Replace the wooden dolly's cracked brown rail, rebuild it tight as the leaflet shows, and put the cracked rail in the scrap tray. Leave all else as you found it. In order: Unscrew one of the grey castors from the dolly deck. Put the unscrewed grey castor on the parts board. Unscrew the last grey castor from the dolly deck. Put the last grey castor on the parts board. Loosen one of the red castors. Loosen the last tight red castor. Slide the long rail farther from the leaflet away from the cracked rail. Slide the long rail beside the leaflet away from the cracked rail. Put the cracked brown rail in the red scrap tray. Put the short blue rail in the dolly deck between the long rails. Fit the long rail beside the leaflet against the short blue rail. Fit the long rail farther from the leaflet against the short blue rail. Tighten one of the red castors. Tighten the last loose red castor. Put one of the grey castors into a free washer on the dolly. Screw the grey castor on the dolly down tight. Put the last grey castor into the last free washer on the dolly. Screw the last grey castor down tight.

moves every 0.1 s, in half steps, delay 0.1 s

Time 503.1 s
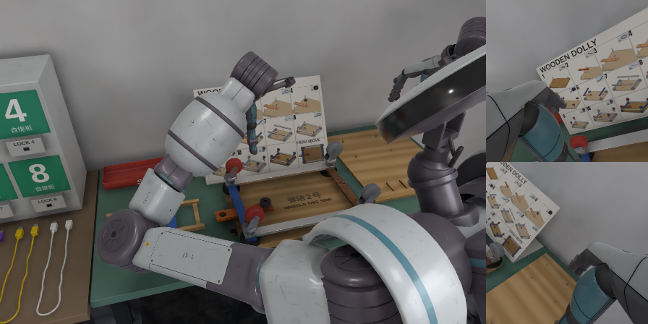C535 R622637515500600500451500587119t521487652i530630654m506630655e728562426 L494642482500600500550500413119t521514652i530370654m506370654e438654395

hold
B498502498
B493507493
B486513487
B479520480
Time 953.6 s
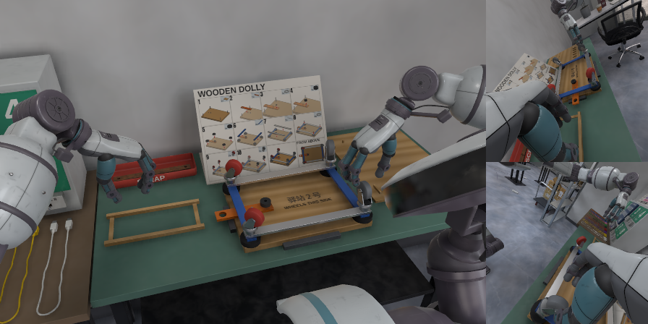C535 R576656452500600500407500464055t521520653i530596654m506596654e701611419 L431642424500600500417500444043t521473653i529410655m505411655e399625308

hold
hold
R500512500t500502500i500499500m500499500e500498500
R500524500t500504500i500496500m500496500
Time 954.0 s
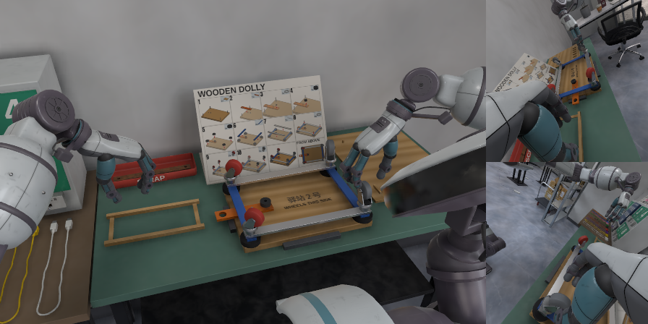C535 R576656452500600500407500463055t521520653i530596654m506596654e701611419 L431642424500600500417500444043t521473653i529410655m505411655e399625309

R500532500
R500530500t500501500i500500501m500501500
R500530500t500506499i500497500m500499500
R500528500t500501500i500499500
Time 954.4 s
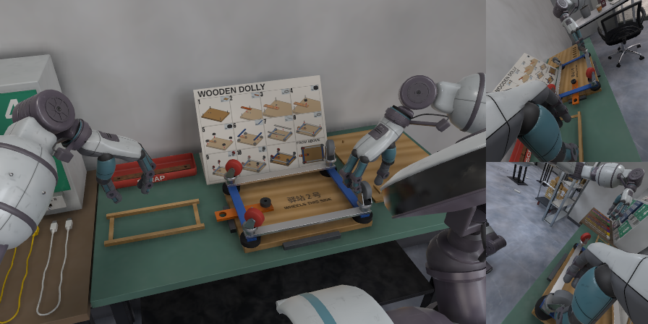C535 R576662452500600500407500463049t521523653i530593654m506593654e701613419 L431642424500600500417500444043t521473653i529410655m505411655e399625309

R500528500t500502500i500497500m500499500
R500526500t500507499i500494499m500497499e500504500
R499516502t500499500i500499500m499500500
R499506502i500501500m500499500
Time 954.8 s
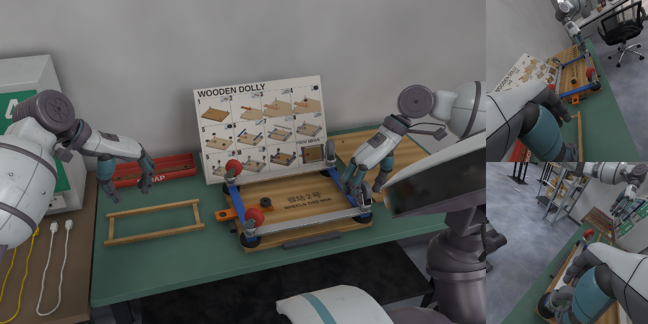C535 R576668452500600500407500463041t522529653i530589654m506592654e701615419 L431642424500600500417500444043t521473653i529410655m505411655e400625309

Rm500500501
hold
Rt500501500i500499500
Rt500505500i500495500m500496500
Rm500495500
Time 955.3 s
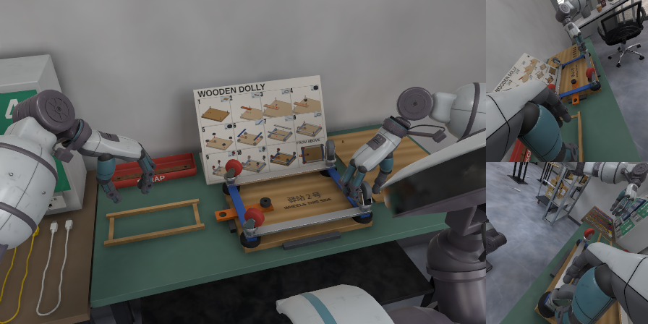C535 R576668452500600500407500463043t521526653i530589654m506591655e701615419 L431642424500600500417500444043t521473653i529410655m505411655e400625309

Ri500496500m500495500
Rt500503500i500495500m500495500
Rt500503500m500495500
Ri500495500m500495500
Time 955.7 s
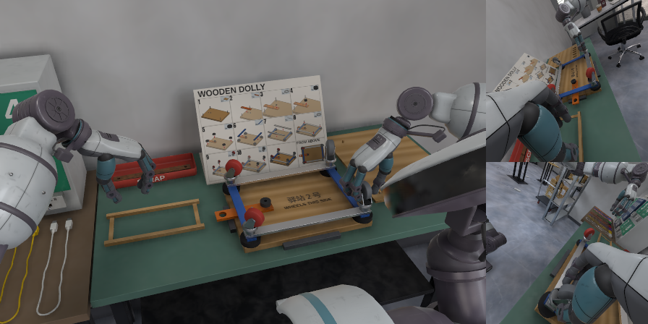C535 R576668452500600500407500463034t522530653i530584654m506585655e701615419 L431642424500600500417500444043t521473653i529410655m505411655e399625309

Rt500503500i500495500m500495500
Rt500503500i500495500m500495500
Rt500503500i501500500m500495500
Rt500504500i500501500m500500499
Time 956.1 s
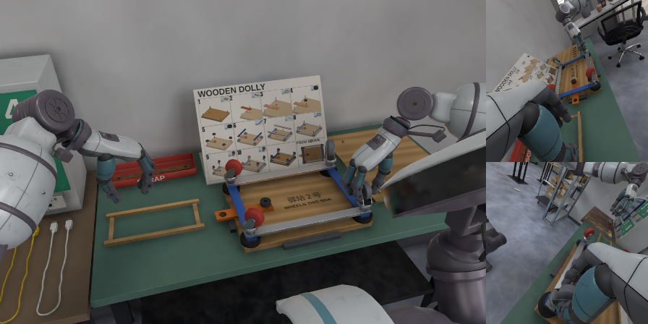C535 R576668452500600500407500463026t522534653i530580655m506580655e701615419 L431642424500600500417500444043t521473653i529410655m505411655e399625308

Rt500501500m500501499
Rt500508498i500492498m500495498
Rt501518495i500485496m500490497
Rt502526491i500480493m500488496
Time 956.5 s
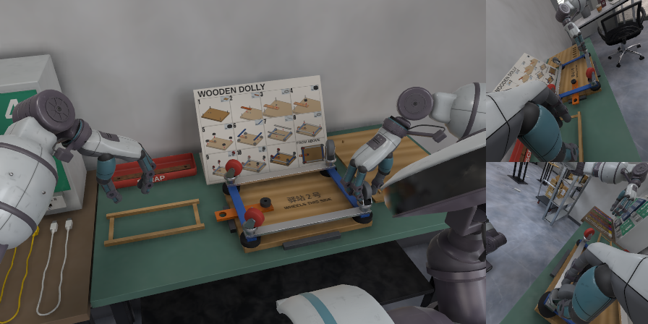C535 R576668452500600500407500463023t522536653i530579655m506579654e701615419 L431642424500600500417500444043t521473653i529410655m505411655e400625309

Ri499481494
Rm501489496
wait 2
R502500501500516500500
R502500501500532500500
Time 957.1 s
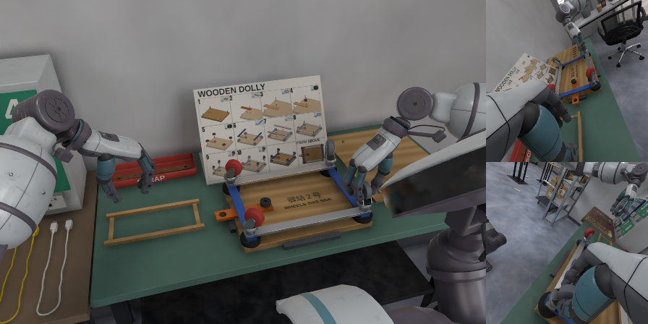C535 R576668452500600500406500467021t522537653i530578654m506578654e702615419 L431642424500600500417500444043t521473653i529410655m505411655e399625308

R504500501500540500500
R504500501500540500500e524488476
R504500501500540500500
R504500499500540500500
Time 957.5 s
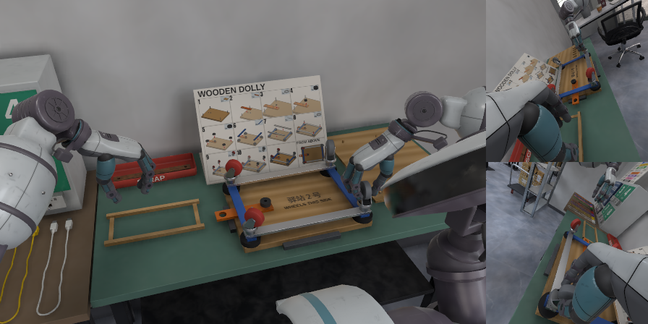C535 R576668452500600500400500490021t521537652i530578654m506579654e705614415 L431642424500600500417501444043t521473653i529410655m505411655e399625308

R504500499500540500500
R504500499500540500500
R503500499502540501500e514490481
R504500499502540501500
